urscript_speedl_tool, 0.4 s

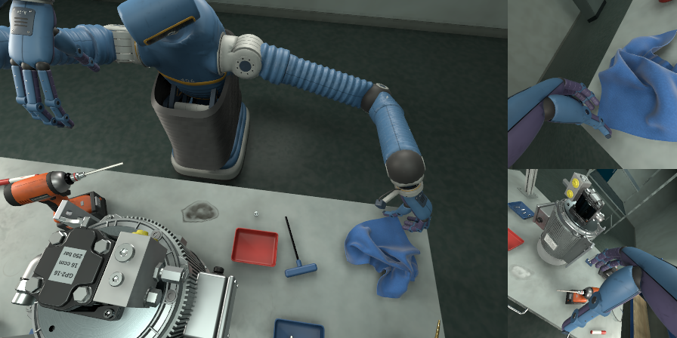R -326 389 369, 0 100 0, -13 0 -99, 116, tips 15 -27 139, 23 111 142, 6 111 142, -11 111 137. L 449 804 255, -3 100 2, -81 -3 58, 50, tips 15 -9 144, 23 -74 142, 6 -74 142, -10 -75 137. Camera 837, 1 88 47, 100 -1 0

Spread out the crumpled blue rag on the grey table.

speedl(in_tool([0.001, 0.000, 0.000, 0.00, 0.00, 0.00]), a=5) # right
rq_move(0) # right
set_thumb([0.000, 0.000, 0.000]) # right
set_index([0.000, 0.000, 0.000]) # right
set_middle([0.000, 0.000, 0.000]) # right
set_ring([0.000, 0.000, 0.000]) # right
speedl(in_tool([-0.002, 0.000, 0.021, 0.00, 0.00, 0.00]), a=5) # left
rq_move(146) # left
set_thumb([0.000, 0.000, 0.000]) # left
set_index([0.000, 0.000, 0.000]) # left
set_middle([0.000, 0.000, 0.000]) # left
set_ring([0.000, 0.000, 0.000]) # left
